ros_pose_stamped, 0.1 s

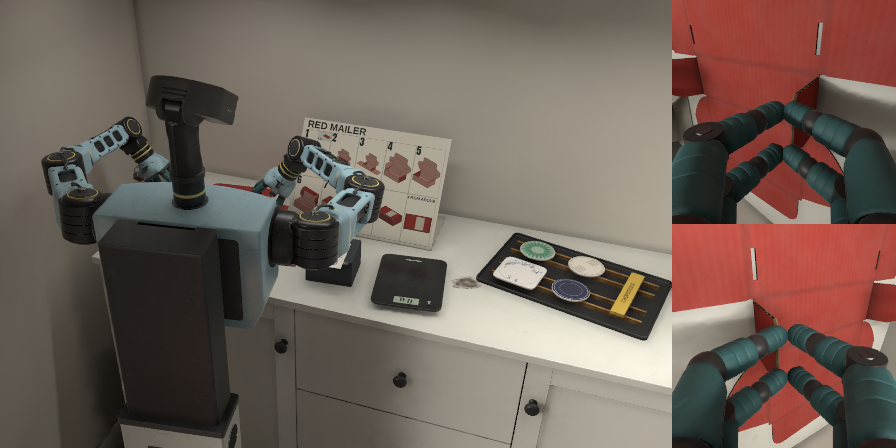R 584 16 76, 2 57 -82, 2 82 57, 0, tips 19 -5 129, 19 10 131, -19 10 131, -19 -5 129. L 593 264 77, -1 -57 -82, 2 82 -57, 0, tips 19 7 129, 19 -6 129, -19 -7 130, -19 6 129. Base. Camera -1089 -471 1056, 85 14 -51, 17 -99 1
right_pose: {position: {x: 0.5844, y: 0.0163, z: 0.0763}, orientation: {x: 0.014, y: 0.955, z: 0.296, w: 0.005}}
right_gripper: {position: 0.0000}
right_thumb: {thumb_x: 0.0187, thumb_y: -0.0050, thumb_z: 0.1289}
right_index: {index_x: 0.0186, index_y: 0.0104, index_z: 0.1312}
right_middle: {middle_x: -0.0186, middle_y: 0.0103, middle_z: 0.1312}
right_ring: {ring_x: -0.0186, ring_y: -0.0052, ring_z: 0.1288}
left_pose: {position: {x: 0.5928, y: 0.2644, z: 0.0774}, orientation: {x: -0.013, y: -0.955, z: 0.298, w: 0.002}}
left_gripper: {position: 0.0000}
left_thumb: {thumb_x: 0.0187, thumb_y: 0.0065, thumb_z: 0.1285}
left_index: {index_x: 0.0186, index_y: -0.0064, index_z: 0.1294}
left_middle: {middle_x: -0.0186, middle_y: -0.0068, middle_z: 0.1296}
left_ring: {ring_x: -0.0186, ring_y: 0.0060, ring_z: 0.1289}
base: {forward: 0.0000, left: 0.0000, turn_left: 0.000}

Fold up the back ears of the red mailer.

right_pose: {position: {x: 0.5856, y: 0.0506, z: 0.0715}, orientation: {x: 0.015, y: 0.955, z: 0.298, w: 0.006}}
right_gripper: {position: 0.0029}
right_thumb: {thumb_x: 0.0187, thumb_y: -0.0090, thumb_z: 0.1309}
right_index: {index_x: 0.0186, index_y: 0.0105, index_z: 0.1312}
right_middle: {middle_x: -0.0186, middle_y: 0.0105, middle_z: 0.1312}
right_ring: {ring_x: -0.0186, ring_y: -0.0082, ring_z: 0.1308}
left_pose: {position: {x: 0.5919, y: 0.2321, z: 0.0734}, orientation: {x: -0.013, y: -0.954, z: 0.301, w: 0.002}}
left_gripper: {position: 0.0003}
left_thumb: {thumb_x: 0.0187, thumb_y: 0.0074, thumb_z: 0.1294}
left_index: {index_x: 0.0186, index_y: -0.0025, index_z: 0.1283}
left_middle: {middle_x: -0.0186, middle_y: -0.0038, middle_z: 0.1286}
left_ring: {ring_x: -0.0186, ring_y: 0.0026, ring_z: 0.1280}
base: {forward: -0.0001, left: 0.0001, turn_left: 0.000}
